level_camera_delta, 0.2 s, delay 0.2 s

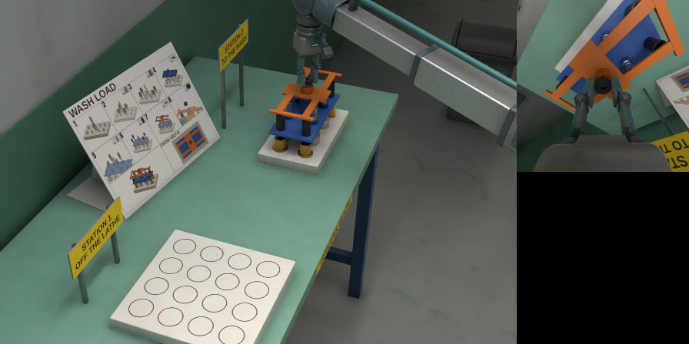R 131 969 1746, 0 100 1, -89 0 -46, 26. Base. Camera 1138, 0 59 81, 100 0 0

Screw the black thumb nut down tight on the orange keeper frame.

R500501500500603501474 B500500500
